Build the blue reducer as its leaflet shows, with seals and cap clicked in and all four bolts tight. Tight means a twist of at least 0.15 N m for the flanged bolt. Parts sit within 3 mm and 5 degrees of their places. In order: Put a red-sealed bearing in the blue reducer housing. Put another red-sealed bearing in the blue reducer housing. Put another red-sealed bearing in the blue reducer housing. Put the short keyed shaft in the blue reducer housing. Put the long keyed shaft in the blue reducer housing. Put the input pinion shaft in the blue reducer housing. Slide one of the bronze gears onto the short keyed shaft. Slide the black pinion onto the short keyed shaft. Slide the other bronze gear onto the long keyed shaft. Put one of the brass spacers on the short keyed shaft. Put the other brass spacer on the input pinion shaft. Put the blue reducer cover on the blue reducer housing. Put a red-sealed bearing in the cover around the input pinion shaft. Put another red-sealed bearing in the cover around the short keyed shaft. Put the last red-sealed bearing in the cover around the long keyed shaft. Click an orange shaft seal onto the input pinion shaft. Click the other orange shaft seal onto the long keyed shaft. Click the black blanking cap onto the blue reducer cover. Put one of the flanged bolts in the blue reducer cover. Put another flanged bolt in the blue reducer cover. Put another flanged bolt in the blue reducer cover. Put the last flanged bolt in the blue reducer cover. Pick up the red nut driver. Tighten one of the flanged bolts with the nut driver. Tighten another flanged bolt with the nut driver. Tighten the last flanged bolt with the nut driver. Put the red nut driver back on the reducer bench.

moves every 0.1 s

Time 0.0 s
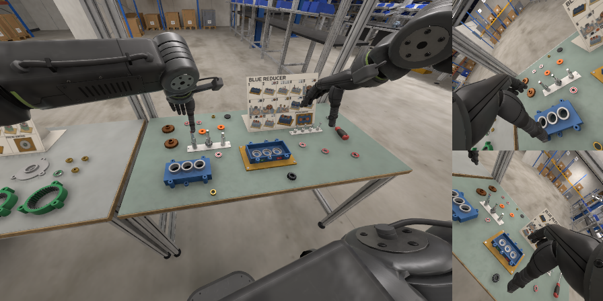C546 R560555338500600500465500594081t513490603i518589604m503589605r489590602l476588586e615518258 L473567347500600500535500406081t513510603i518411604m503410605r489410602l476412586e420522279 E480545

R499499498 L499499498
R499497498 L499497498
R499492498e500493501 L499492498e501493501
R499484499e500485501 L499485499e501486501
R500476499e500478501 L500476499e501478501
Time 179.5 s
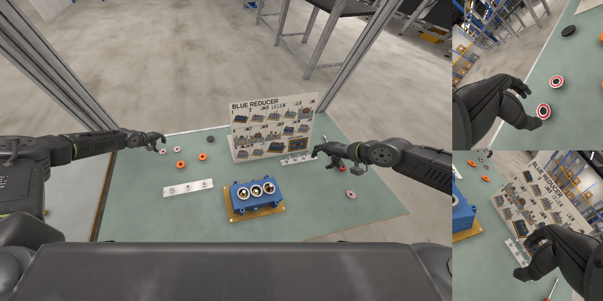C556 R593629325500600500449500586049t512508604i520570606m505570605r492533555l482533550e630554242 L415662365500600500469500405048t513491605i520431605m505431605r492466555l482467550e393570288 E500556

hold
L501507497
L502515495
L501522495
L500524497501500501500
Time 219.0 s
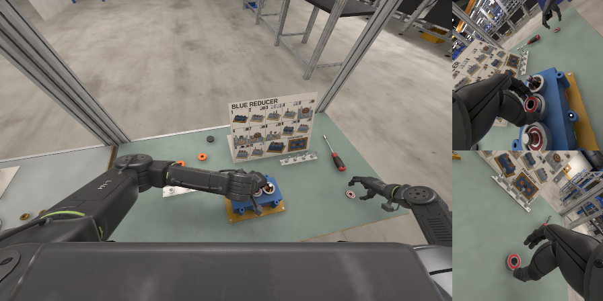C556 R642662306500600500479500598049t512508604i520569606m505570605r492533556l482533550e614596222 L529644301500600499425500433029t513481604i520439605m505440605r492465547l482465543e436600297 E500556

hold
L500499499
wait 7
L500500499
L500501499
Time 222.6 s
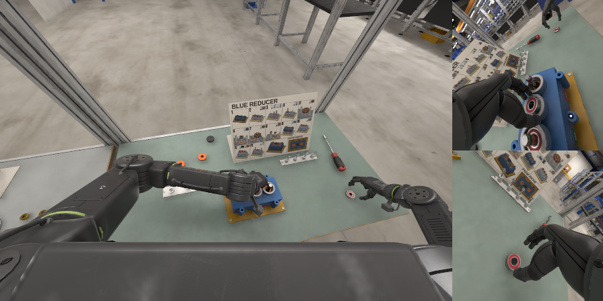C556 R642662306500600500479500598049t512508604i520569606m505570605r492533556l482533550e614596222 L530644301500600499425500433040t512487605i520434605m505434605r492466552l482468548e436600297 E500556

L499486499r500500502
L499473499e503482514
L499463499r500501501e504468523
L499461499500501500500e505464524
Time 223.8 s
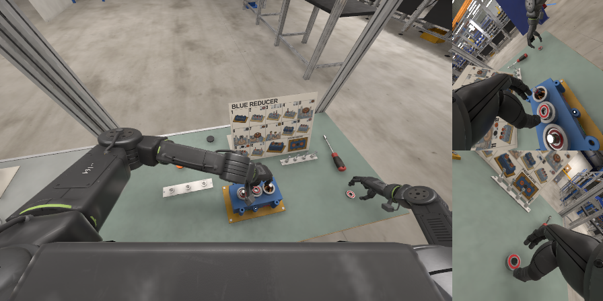C556 R642662306500600500479500598049t512508604i520569606m505570605r492533556l482533550e614596222 L530631301500600499407500463040t512487605i520434605m505434605r492466555l482468550e433583307 E500556

L499499499500524500500e498478508
L499499499500524500500
L499499499500525500500
L499499499500525499500
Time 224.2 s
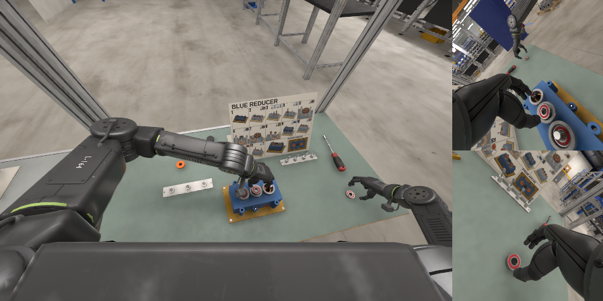C556 R642662306500600500479500598049t512508604i520569606m505570605r492533556l482533550e614597222 L530631301500600499401500490040t512487605i520434605m505434605r492466555l482468550e433577309 E500556

L499499499500524499500
L499499500500524499500
L499499500500524500500
L499498500500524500500
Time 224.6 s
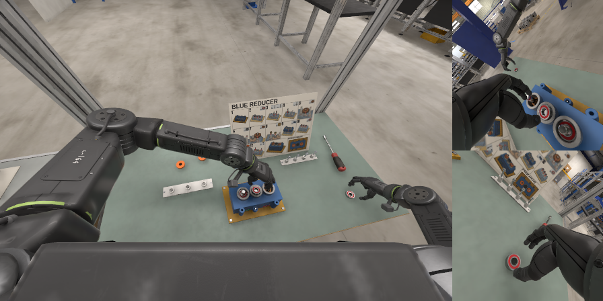C556 R642662306500600500479500598049t512508604i520569606m505570605r492533556l482533550e614597222 L530631301500600499401500517040t512487605i520434605m505434605r492466555l482468550e434571311 E500556

L499499499500524500500
L500499499501525499500
L500499499501525499500
L499499499500525499500
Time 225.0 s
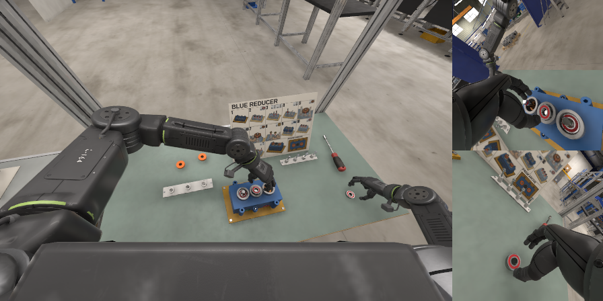C556 R642662306500600500479500598049t512508604i520569606m505570605r492533556l482533550e614596222 L530631301500600500410500544040t512487605i520434605m505434605r492466555l482468550e437571311 E500556

L499499499500524500500e514503501
L499499498500524500500
L499499499500524500500
L499499499500525500500
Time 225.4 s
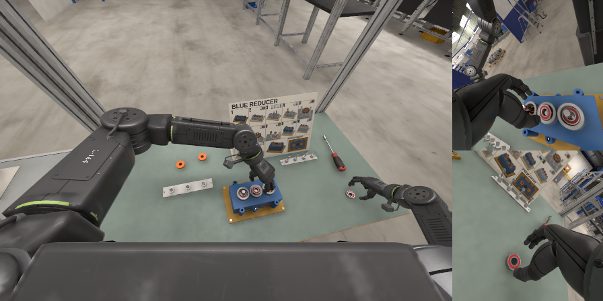C556 R642662306500600500479500598049t512508604i520569606m505570605r492533556l482533550e614596222 L530630301500600499425501566040t512487605i520434605m505434605r492466555l482468550e442572312 E500556

L499499499500525500500
L499499499501525500500e522496502
L499499499501524500500
L499499499501524500500
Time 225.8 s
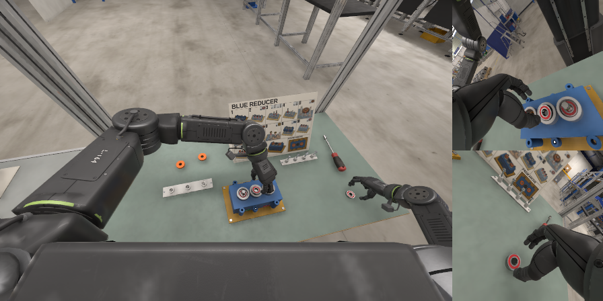C556 R642662306500600500479500598049t512508604i520569606m505570605r492533556l482533550e614596222 L530630301500600500447500585040t512487605i520434605m505434605r492466555l482468550e448572312 E500556

L500499499500524500500e524492501
L499499499500524500500
L499499499500524500500
L499499499501524500500
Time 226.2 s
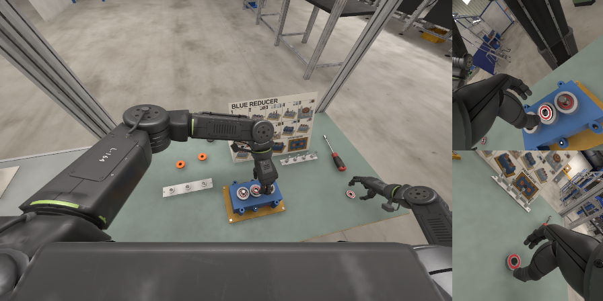C556 R642662306500600500479500598049t512508604i520569606m505570605r492533556l482533550e614596222 L530630301500600499472501596040t512487605i520434605m505434605r492466555l482468550e455571312 E500556

L499499499501524500500e524494498
L499499499501524500500e525484499
L499499499500521500500e527476500
L499500499500518500500e523476499
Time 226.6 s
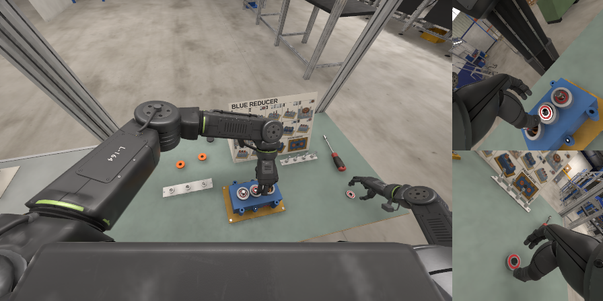C556 R642662306500600500479500598049t512508604i520569606m505570605r492533556l482533550e614596222 L530630301501600500498500600040t512487605i520434605m505434605r492466555l482468550e462567312 E500556

L499499499500514500500e520479499
L498499499501510500500
L498499499501506500500
hold
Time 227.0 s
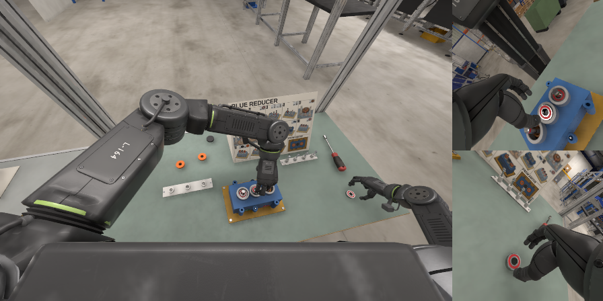C556 R642662306500600500479500598049t512508604i520569606m505570605r492533556l482533550e614596222 L530630301501600500511500599040t512487605i520434605m505434605r492466555l482468550e467561312 E500556

hold
Le504497499
hold
hold
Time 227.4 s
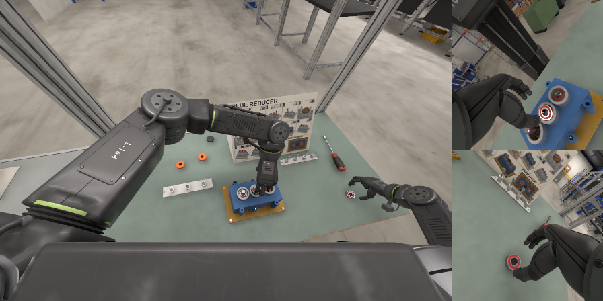C556 R642662306500600500479500598049t512508604i520569606m505570605r492533556l482533550e614596222 L530630301501600500513500599040t512487605i520434605m505434605r492466555l482468550e467561311 E500556

L499500499
hold
Lt500501500i499499500m500501500
Lt500506501i498493501m499508497
Lt500514501i496485501m499523482
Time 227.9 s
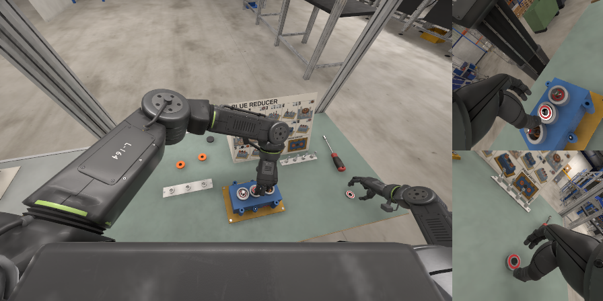C556 R642662306500600500479500598049t512508604i520569606m505570605r492533556l482533550e614597222 L530631301501600500513500599044t512491605i519429606m505440602r492466555l482468550e467561311 E500556

Lt500519499i495482499m500527466
Lt501517498i495486497m500518468
Lm501506478
hold
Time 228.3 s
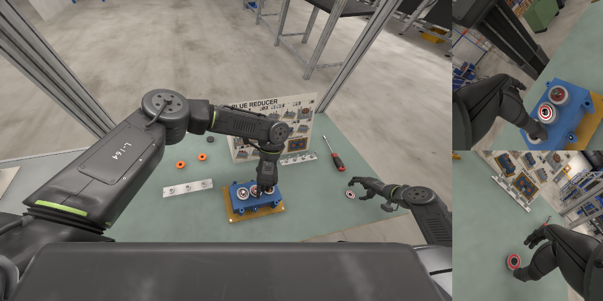C556 R642662306500600500479500598049t512508604i520569606m505570605r492533556l482533550e614597222 L530631301501600500513500599059t513510604i513412604m505464565r492466555l482468550e467561311 E500556

Lt500501500m500500496
Lm500500498
L499501499498500501500t499493501i499508501
L499506498493501501500t500488501i500514501e512497496
L498512497487501502500t500488501i500516501e526492493
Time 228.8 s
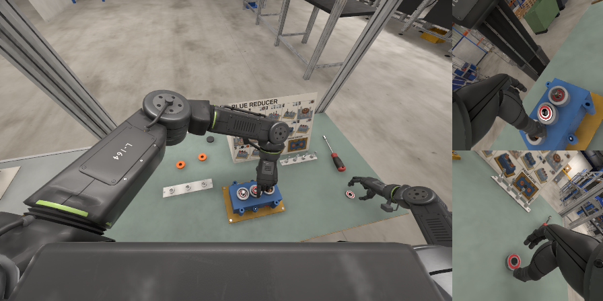C556 R642662306500600500479500598049t512508604i520569606m505570605r492533556l482533550e614597222 L530631301500600498513502599049t513504605i513420605m505464563r492466555l482468550e469561311 E500556

L499516497484500502500t500488500i500514500e540482487
L499514499486499502500t500488500i500513500e544481484
L500509500492499500500t500488500i500512500e534486487
L499505500t500489500i500512500
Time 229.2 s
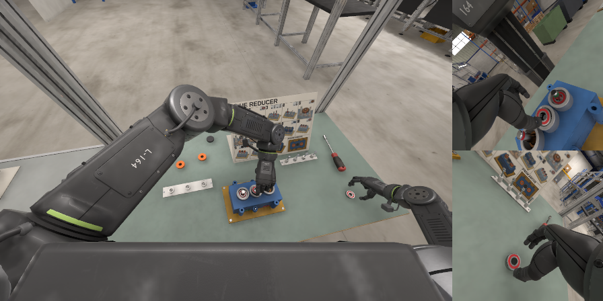C556 R642662306500600500479500598049t512508604i520569606m505570605r492533556l482533550e614596222 L529636300497598482513519597025t513489605i513437605m505464562r492466555l482468550e480555307 E500556

L498503499499499499500t500491500i500510500
L497502498t500491500i500505500
L498502498499500500500t500495500i500501500
L499502498t500496499i501506499m500500499
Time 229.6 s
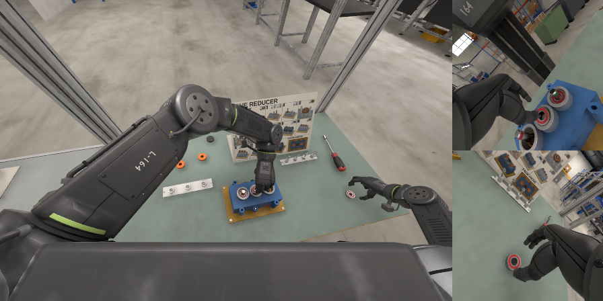C556 R642662306500600500479500598049t512508604i520569606m505570605r492533556l482533550e614596222 L529637300498598480512520597011t513478605i513446605m505464562r492466555l482468550e482555307 E500556

Lt500498500i500502500m500499500
Lt500499500
Lt500494499i500504499m500500499
Lt500497500i500499500m500501500
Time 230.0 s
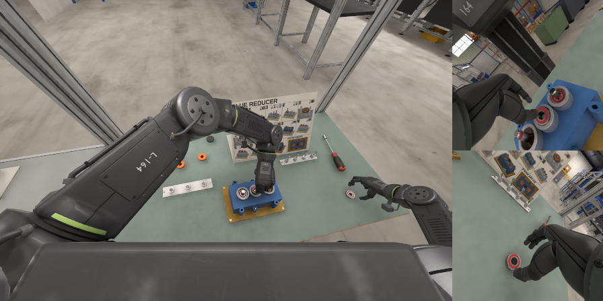C556 R642662306500600500479500598049t512508604i520569606m505570605r492533556l482533550e614596222 L529637300498598480513520597006t513475604i513449605m505463562r492466555l482468550e482556306 E500556

Lt500497499i500502499
Lt500500501i500498501m500500501
L499497499504500500500
L499493500509500499500e494485504
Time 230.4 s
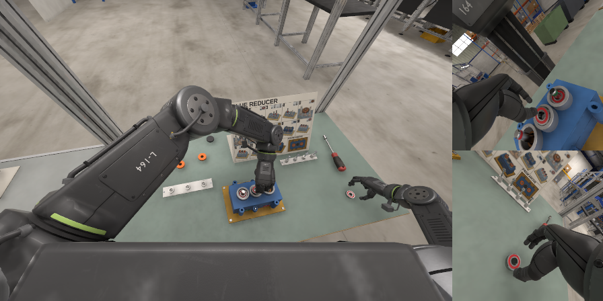C556 R642662306500600500479500598049t512508604i520569606m505570605r492533556l482533550e614596222 L529637300498598482513518598005t513473605i513448606m505464562r492466555l482468550e482555306 E500556

L499489501514500499500e490477504
L499487502516500498500e489477505
L499489502514487499500e478484509
L499493501509467500500e456500516
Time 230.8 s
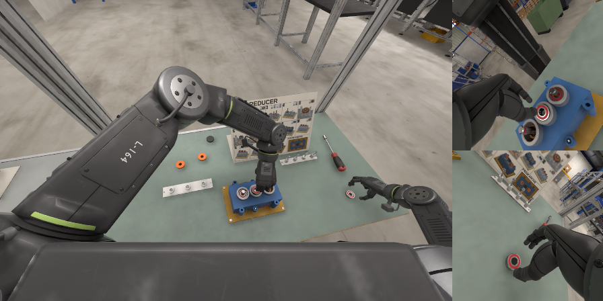C556 R642662306500600500479500598049t512508604i520569606m505570605r492533556l482533550e614596222 L529634302499600498506502600005t513473605i513448606m505464563r492466555l482468550e477548308 E500556

L499496500504449500500e439512519
L499498500501439500500e433518517
L499499499500435499500
L500498499499434498500
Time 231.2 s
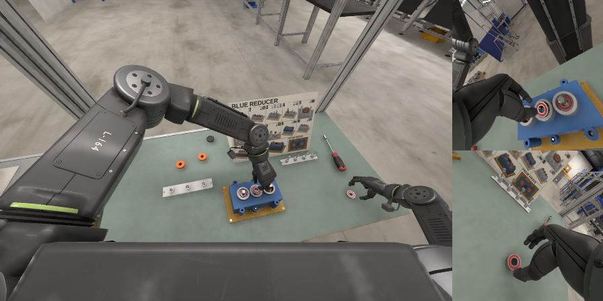C556 R642661306500600500479500598049t512508604i520569606m505570605r492533556l482533550e614596221 L530633302499600501443498582005t513473605i513448606m505464563r492466555l482468550e459551313 E500556

L500498497499434498500
L501498497499435498500
L500498496499435498500
L499499498499434498500e562433471
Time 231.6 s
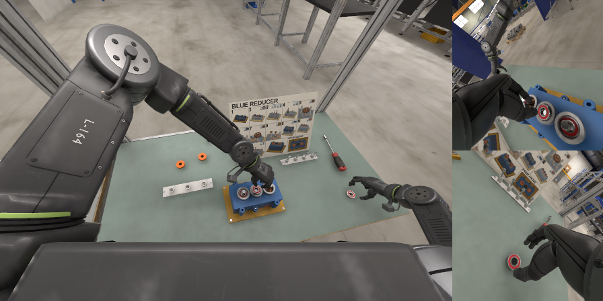C556 R642661306500600500479500598049t512508604i520569606m505570605r492533556l482533550e614596222 L531632300500600499403500523005t513473605i513448606m505464563r492466555l482468550e458536312 E500556

L496500501500438499500e575443460
L493501505502455501500e559465466
L493501506503475501500e538481477
hold
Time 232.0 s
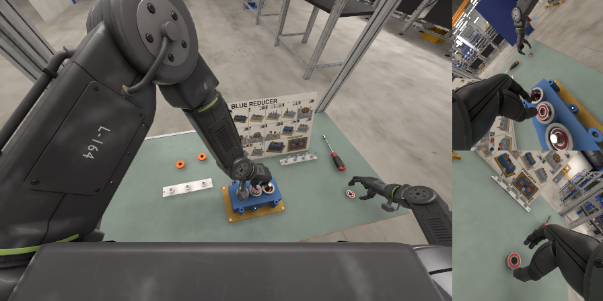C556 R642662306500600500479500598049t512508604i520569606m505570605r492533556l482533550e614596222 L530633302501600500403500476005t513473605i513448606m505464563r492466555l482468550e476521302 E500556

hold
hold
hold
hold
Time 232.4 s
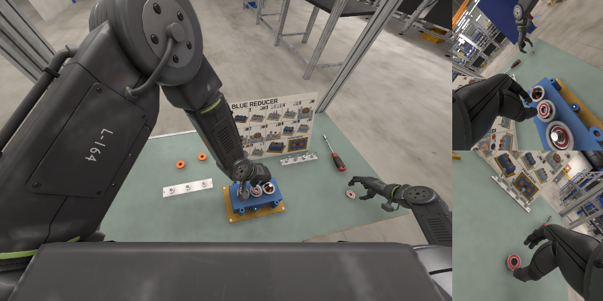C556 R642662306500600500479500598049t512508604i520569606m505570605r492533556l482533550e614596222 L530633302500600500403500475005t513473605i513448606m505464563r492466555l482468550e478521301 E500556

hold
hold
L498500497499500500500
L499500491496501500500
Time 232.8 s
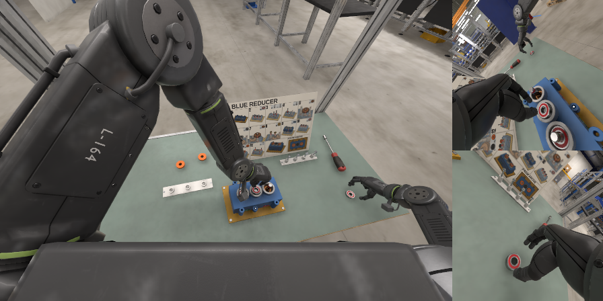C556 R642662306500600500479500598049t512508604i520569606m505570605r492533556l482533550e614596222 L530633302500600500403500475005t513473605i513448606m505464563r492466555l482468550e478521301 E500556

L500501480491502501500e497503503
L500501467484505502500e495506505
L498501454479507503500e493508507
L494500445475508506500e489512510
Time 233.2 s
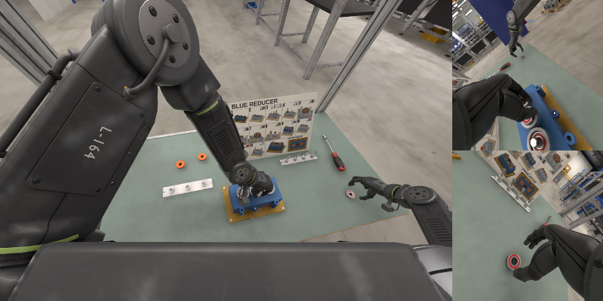C556 R642662306500600500479500598049t512508604i520569606m505570605r492533556l482533550e614596222 L530634290498598483402494481005t513473605i513448606m505464563r492466555l482468550e477522302 E500556

L487499441473509510500e486515512
L480498443475510515500
L474498452480509520500e478521516
L472500466489506522500e477524516
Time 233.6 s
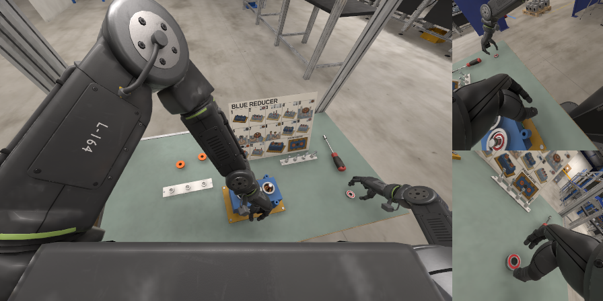C556 R642662306500600500479500598049t512508604i520569606m505570605r492533556l482533550e614596222 L523633272479588458404474495005t513473605i513448606m505464563r492466555l482468550e472527306 E500556

L473502483499502522500e475526516
L479505501509496519500e475528515
L489505519518489514500e474529514
L501503533525481507500e477528511
